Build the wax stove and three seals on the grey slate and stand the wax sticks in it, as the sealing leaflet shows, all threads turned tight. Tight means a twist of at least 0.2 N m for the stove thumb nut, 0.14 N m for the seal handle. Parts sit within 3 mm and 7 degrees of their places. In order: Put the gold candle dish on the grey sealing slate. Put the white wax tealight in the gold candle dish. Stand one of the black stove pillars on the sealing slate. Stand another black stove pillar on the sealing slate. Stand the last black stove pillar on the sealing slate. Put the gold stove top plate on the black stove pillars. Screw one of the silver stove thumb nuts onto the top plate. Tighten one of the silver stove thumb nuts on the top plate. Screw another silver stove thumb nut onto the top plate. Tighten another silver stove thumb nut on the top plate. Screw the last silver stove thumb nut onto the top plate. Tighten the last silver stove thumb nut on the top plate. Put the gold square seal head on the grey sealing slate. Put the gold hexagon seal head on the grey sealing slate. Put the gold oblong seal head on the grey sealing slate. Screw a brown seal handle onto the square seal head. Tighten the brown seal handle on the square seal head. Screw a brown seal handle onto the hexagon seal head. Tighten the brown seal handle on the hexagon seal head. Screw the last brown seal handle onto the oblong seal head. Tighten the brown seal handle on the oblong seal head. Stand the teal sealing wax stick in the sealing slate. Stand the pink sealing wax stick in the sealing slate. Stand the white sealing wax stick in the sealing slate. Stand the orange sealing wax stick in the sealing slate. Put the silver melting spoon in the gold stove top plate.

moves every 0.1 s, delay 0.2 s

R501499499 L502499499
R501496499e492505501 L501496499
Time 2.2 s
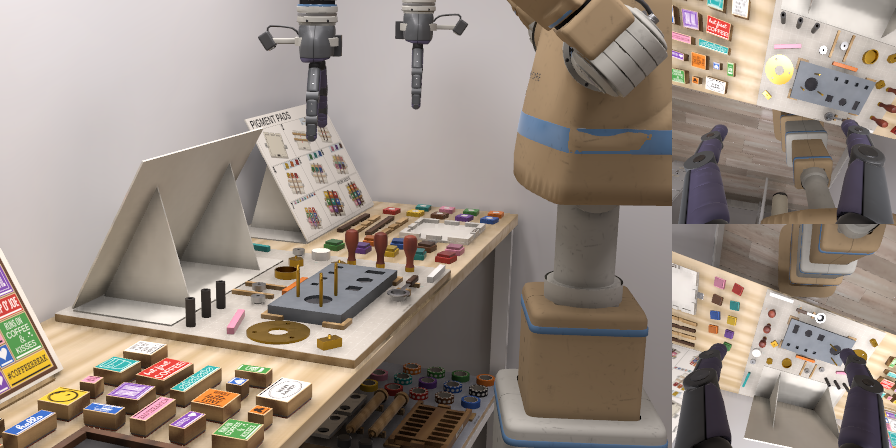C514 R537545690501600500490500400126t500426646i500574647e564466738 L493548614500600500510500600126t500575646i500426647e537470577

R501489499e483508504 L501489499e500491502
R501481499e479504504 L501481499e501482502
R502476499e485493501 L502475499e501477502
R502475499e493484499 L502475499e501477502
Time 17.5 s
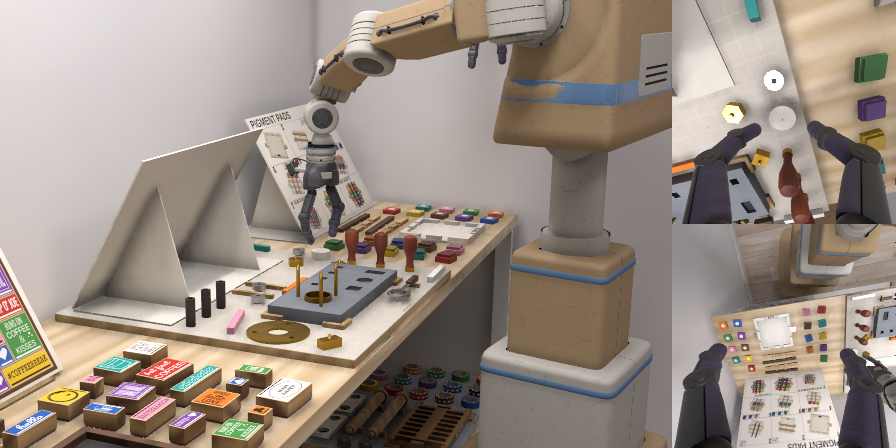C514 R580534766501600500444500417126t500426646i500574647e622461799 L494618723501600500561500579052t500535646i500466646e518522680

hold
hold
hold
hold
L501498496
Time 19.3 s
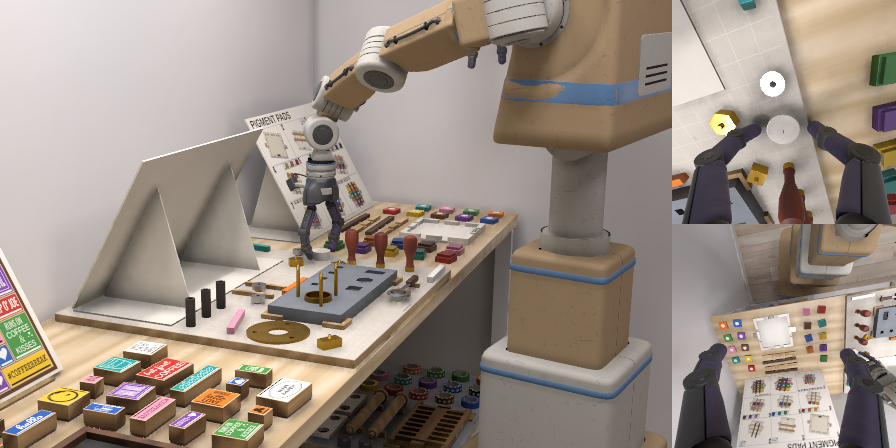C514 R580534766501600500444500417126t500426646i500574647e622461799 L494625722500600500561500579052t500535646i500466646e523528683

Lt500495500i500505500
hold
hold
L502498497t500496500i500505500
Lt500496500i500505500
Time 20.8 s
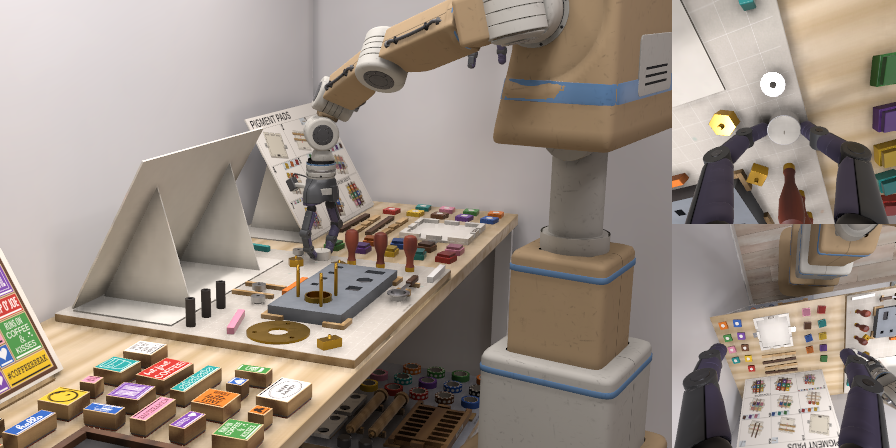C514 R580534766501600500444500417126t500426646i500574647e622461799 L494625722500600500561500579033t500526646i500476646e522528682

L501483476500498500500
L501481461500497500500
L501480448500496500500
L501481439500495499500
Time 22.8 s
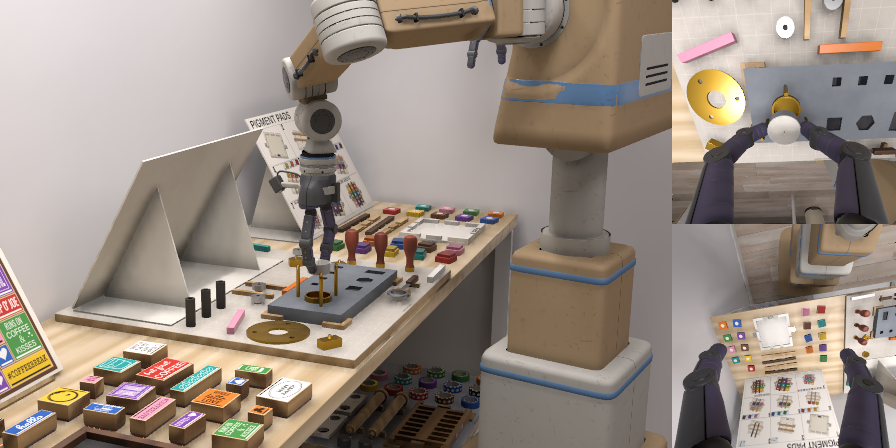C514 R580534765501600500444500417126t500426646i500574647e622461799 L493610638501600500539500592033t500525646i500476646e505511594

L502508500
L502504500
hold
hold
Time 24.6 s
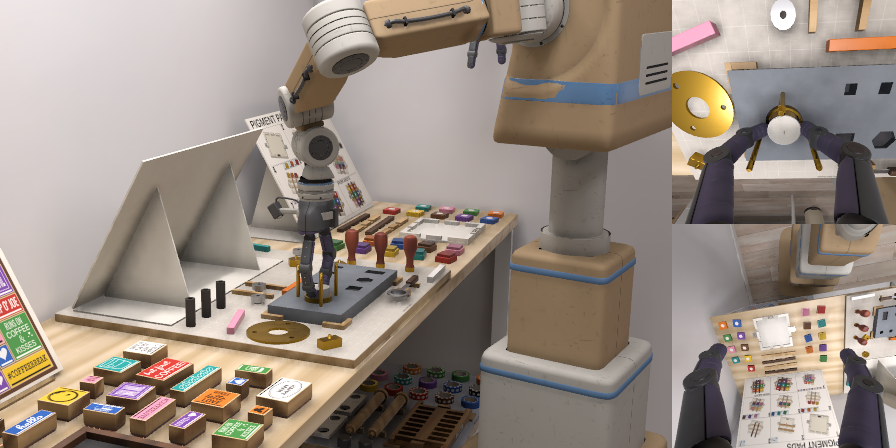C514 R580534765501600500444500417126t500426646i500574647e622461799 L493619639502600498538501593033t500525646i500476646e502515600

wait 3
L501498502
L501498503
hold
hold
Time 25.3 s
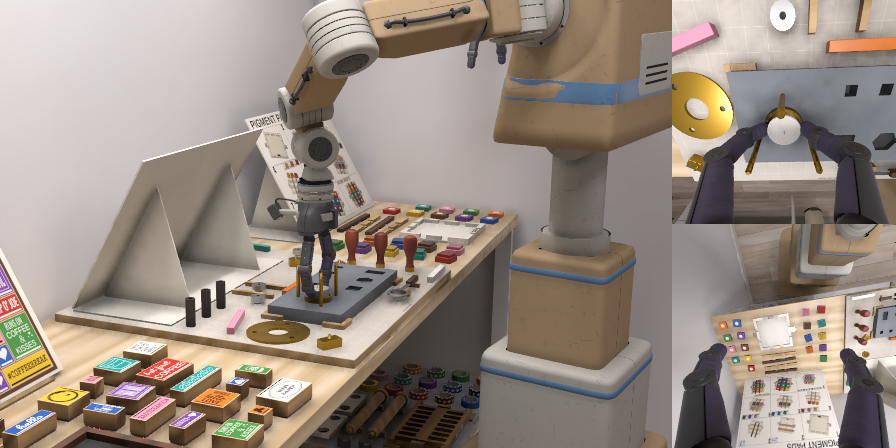C514 R580534765501600500444500417126t500426646i500574647e622461799 L493619639502600498538501593033t500525646i500475647e502515600

L502498501500501500500i500511497
L502498501500502500500t500497499i500506499
L501498501500502500500t500501500i500499500
Lt500503500i500498500
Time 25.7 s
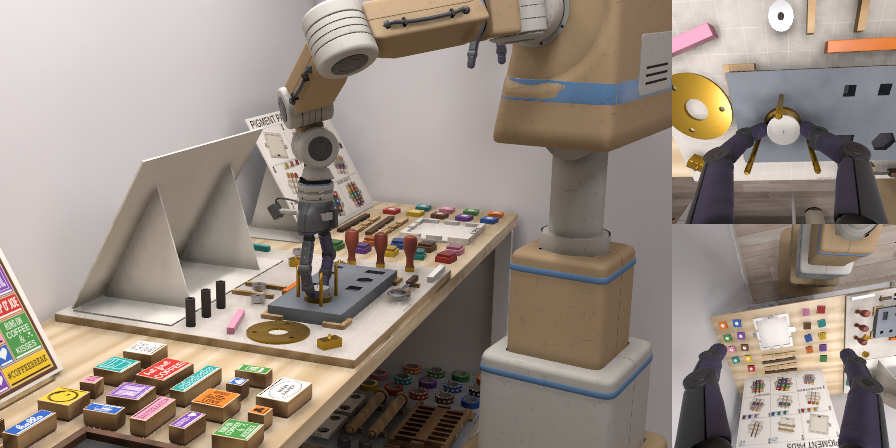C514 R580534765501600500444500417126t500426646i500574647e622461799 L493619639502600498540501592034t500525646i500475647e502515601

L501496500t500505500i500496500
L502490500
L501483500500498500500i500497500
L498481500500496500500
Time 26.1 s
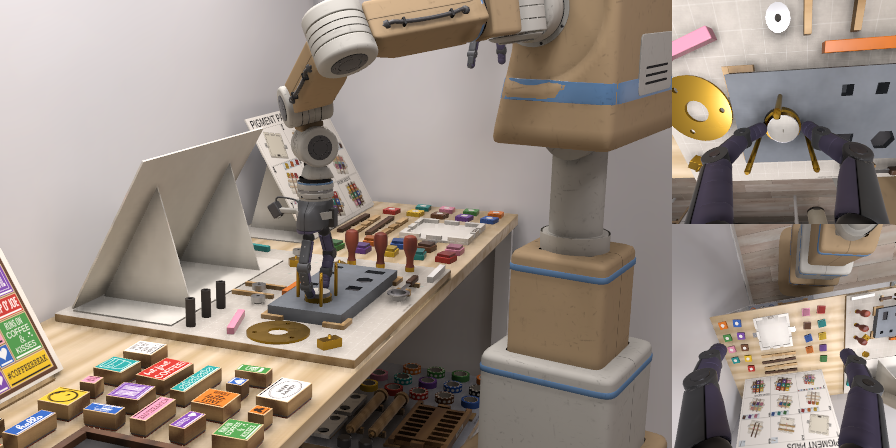C514 R580534765501600500444500417126t500426646i500574647e622461799 L493617640502600498540501592042t500530646i500471647e502514600

L492481501500492500500
L479485502500483501500
L464487503500472501500
L449490505500462501500t500501500
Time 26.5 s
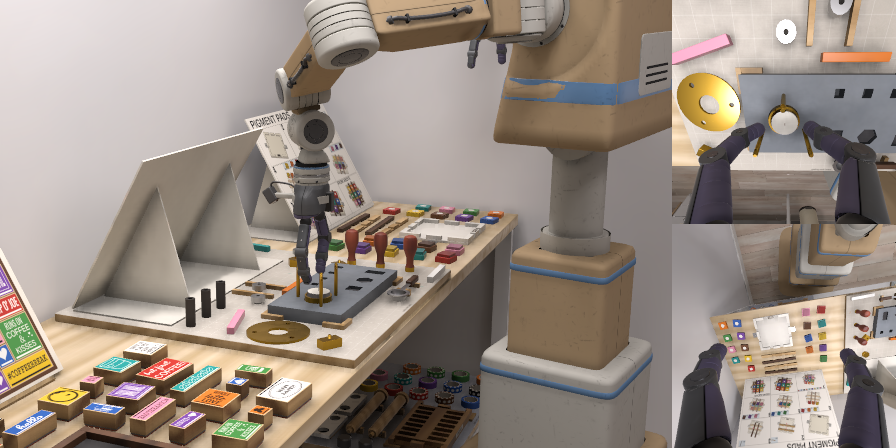C514 R580534765501600500444500417126t500426646i500574647e622461799 L489611640502600498528501596044t500530646i500470647e502511599

L440491505500456502500
L442493505500456502500
L449495505500460502500
L461498504500470502500
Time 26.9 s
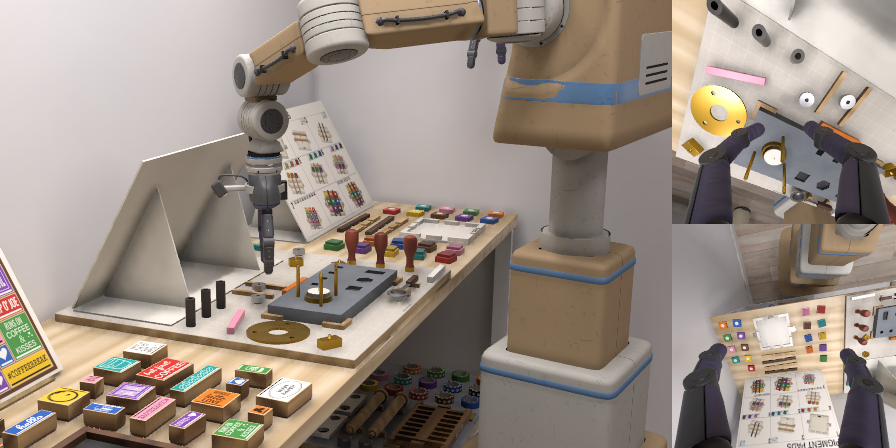C514 R580534765501600500444500417126t500426646i500574647e622461799 L463607642502600500464500593045t500531646i500470647e498512609

L472502503500478502500
L484507501499487502500
L493511500499494501500
L499510500
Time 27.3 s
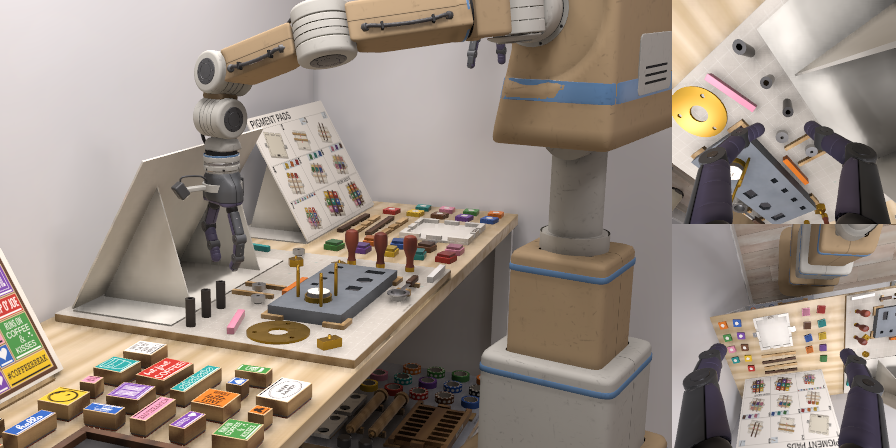C514 R580534765501600500444500417126t500426646i500574647e622461799 L452610643501600500440500580045t500531646i500470647e496515622

L502508500
hold
hold
L502498500
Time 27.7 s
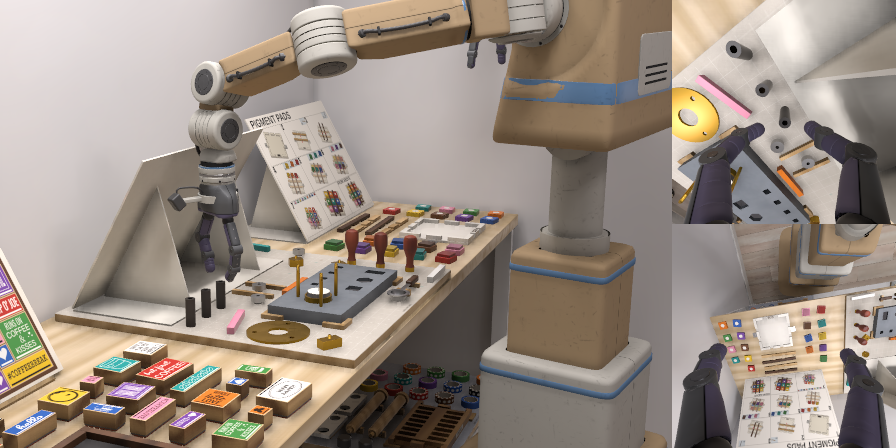C514 R580534765501600500444500417126t500426646i500574647e622461799 L452613643501600500439500579045t500531646i500470647e496518625

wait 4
L503498500
hold
L503498500
hold
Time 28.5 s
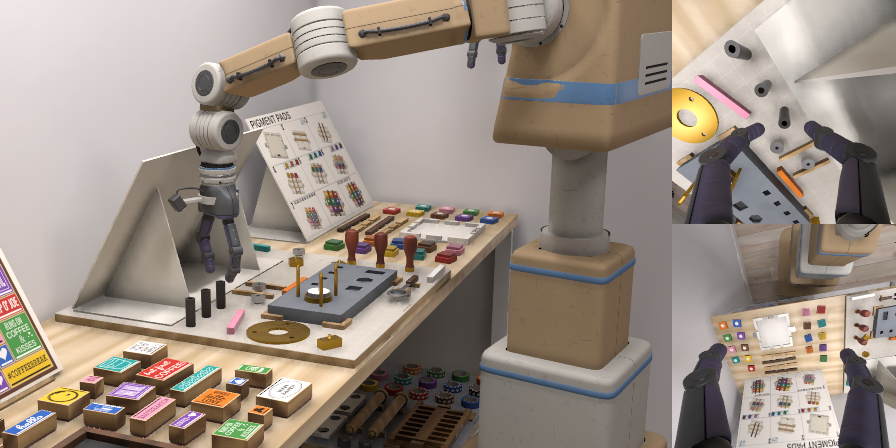C514 R580534765501600500444500417126t500426646i500574647e622461799 L452613643500600500439500579045t500531646i500470647e496518624

hold
Lt500495500i500506499
hold
Lt500495500i500505500
Lt500495500i500504500
Lt500498500i500501500
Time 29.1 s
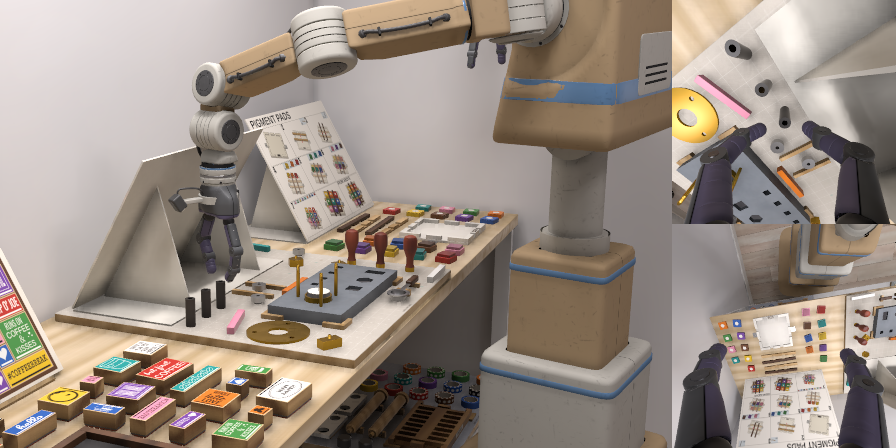C514 R580534765501600500444500417126t500426646i500574647e622461799 L452613643500600500439500579036t500527646i500474646e496518624

Lt500497499i500505499
Lt500498500i500502500
Lt500497499i500504499
Lt500494499i500508498
Lt500499500i500502500
Lt500497500i500505499
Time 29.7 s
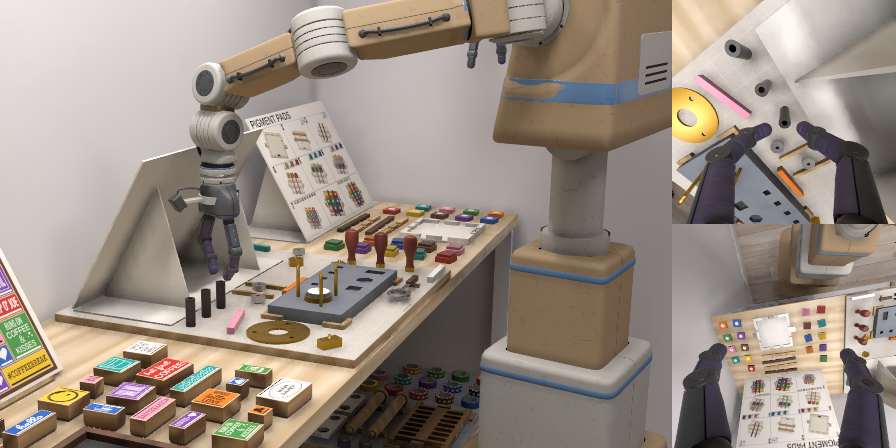C514 R580534765501600500444500417126t500426646i500574647e622461799 L452613643500600500439500579023t500521645i500481645e496518624

Lt500503501i500496501
Li500496501
L502499500
hold
hold
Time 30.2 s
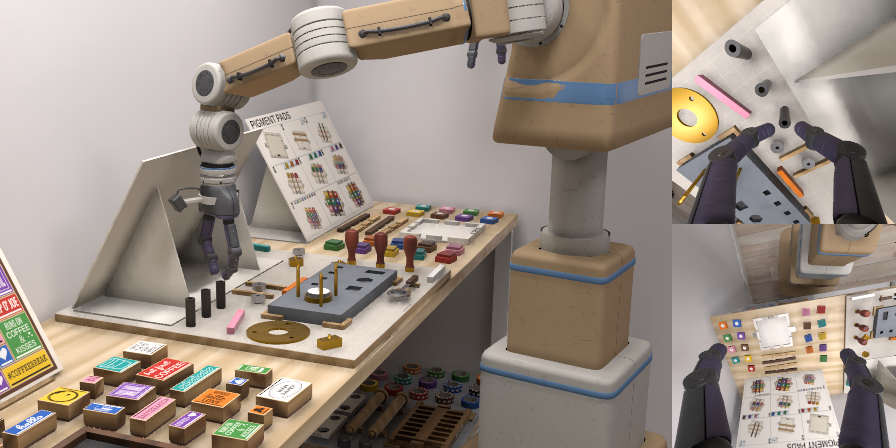C514 R580534765501600500444500417126t500426646i500574647e622461799 L452613643500600500439500579025t500521646i500480646e496518624

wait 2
L503500500
L503505500
L502511500
L502511501
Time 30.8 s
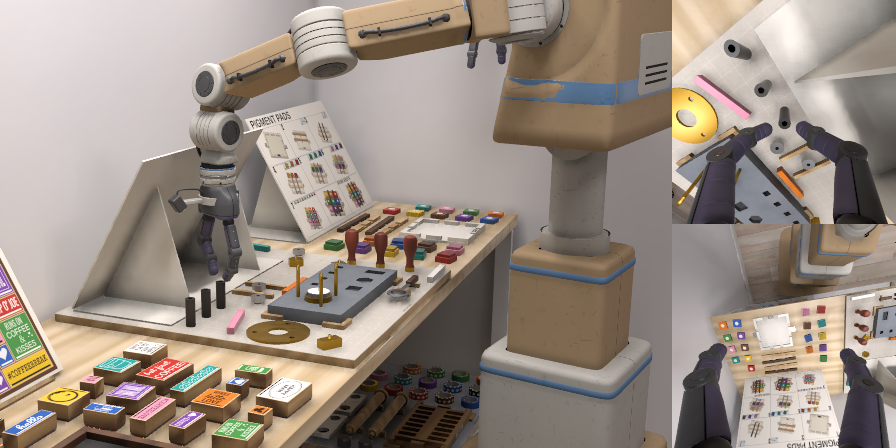C514 R580534765501600500444500417126t500426646i500574647e622461799 L452614643500600500439500579026t500522646i500479646e497519625

L502508501
L502503500
L502500500500500501500
hold
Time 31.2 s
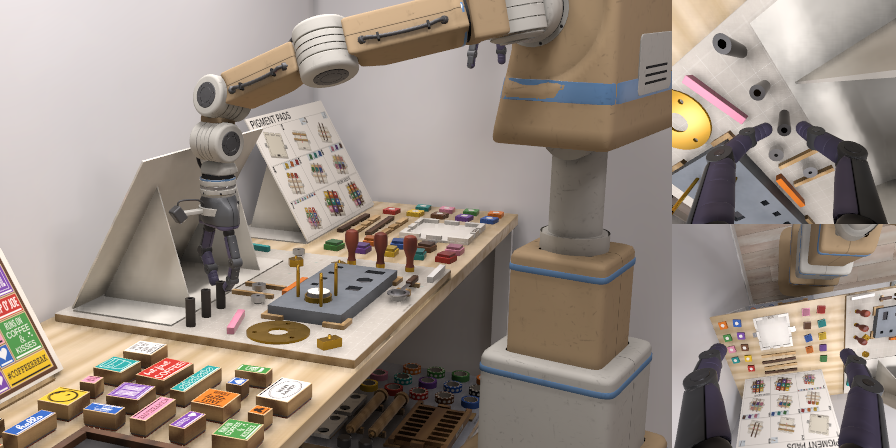C514 R580534765501600500444500417126t500426646i500574647e622461799 L452618643501600500439500579026t500522646i500479646e497522628

hold
Lt500496500i500504500
hold
Lt500496500i500504500
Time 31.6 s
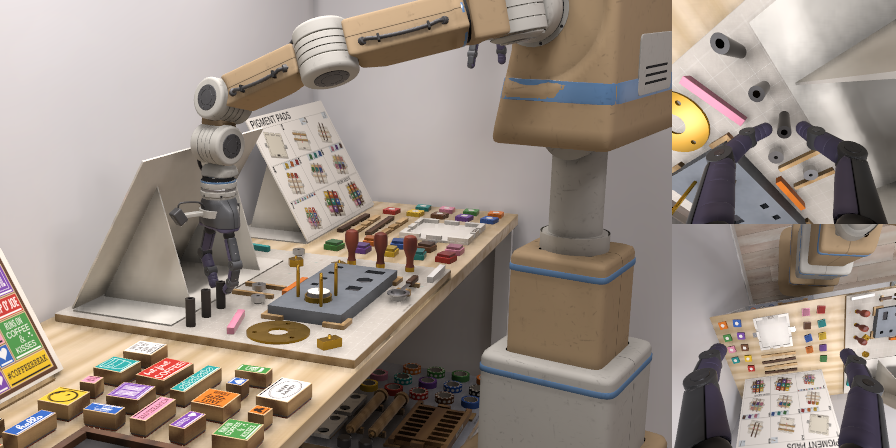C514 R580534765501600500444500417126t500426646i500574647e622461799 L452619644500600500439500579023t500520646i500480646e497522627

Lt500496500i500504500
Lt500496500i500504500
Lt500496500i500504500
Lt500496500i500504500
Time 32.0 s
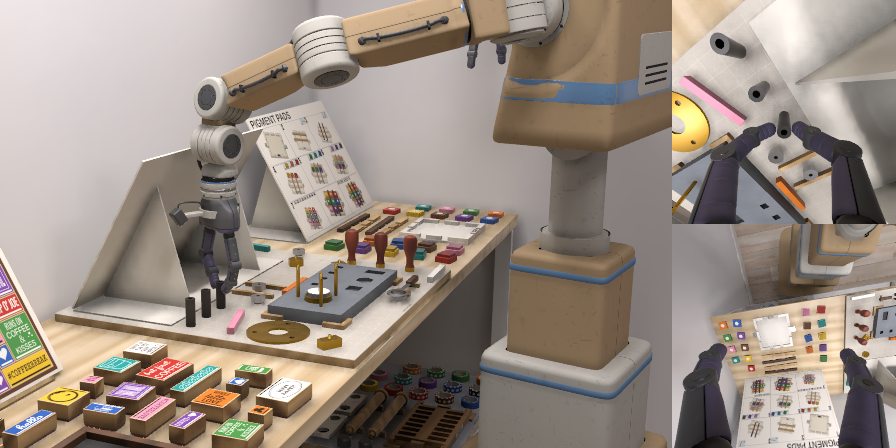C514 R580534765501600500444500417126t500426646i500574647e622461799 L452619644500600500439500579015t500516646i500484646e497522627

Lt500499500i500502500
Lt500496498i500508497
Lt500492496i500514494
L502497500t500490495i500516493
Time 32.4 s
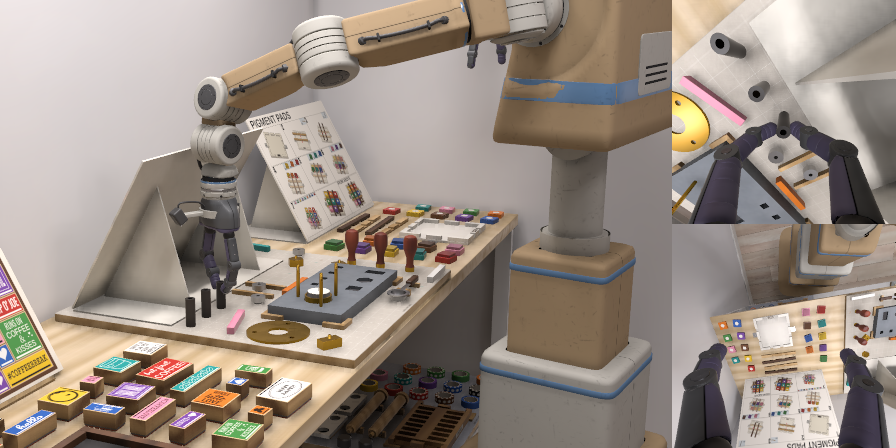C514 R580534765501600500444500417126t500426646i500574647e622461799 L452619644500600500439500579011t500514646i500486646e497522627

L502490500t500489496
L502482500t500490496
L503476500
L506473500500501500500
